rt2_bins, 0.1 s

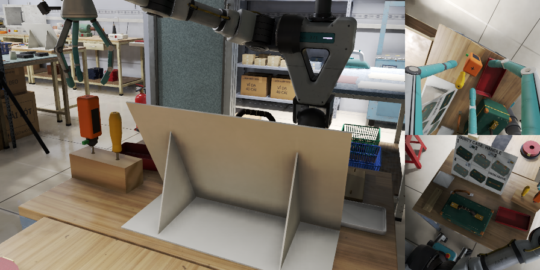R 686 -444 1048, 0 0 -100, -100 0 0, 76, tips 0 -44 200, 38 22 200, -38 22 200. Camera 1371 243 1222, -84 -43 -32, -46 89 1

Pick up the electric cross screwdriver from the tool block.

0 128 128 128 128 128 128 145 128 128 128 128 128 128 128 128 128
